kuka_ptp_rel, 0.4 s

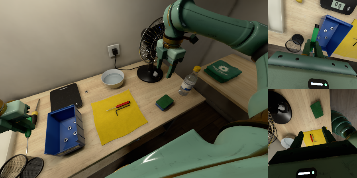R joints 91 67 -75 120 139 -126 7, 389 -311 251, 0 0 -100, -100 0 0, 65. L joints 61 55 -54 118 126 -133 110, 405 269 169, 0 0 -100, 9 -100 0, 15. Torso joints 402. Base. Head -25 50. Camera 115 -32 555, 58 -27 -77, -42 -91 0

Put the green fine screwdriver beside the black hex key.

R: PTP_REL {A1 -0.02, A2 -0.05, A3 -0.03, A4 0.07, A5 -0.05, A6 0.03, A7 0.10}
L: PTP_REL {A1 0.04, A2 -8.81, A3 -1.82, A4 -0.41, A5 -0.72, A6 -3.40, A7 -6.51}
L: GRIP(9.1)
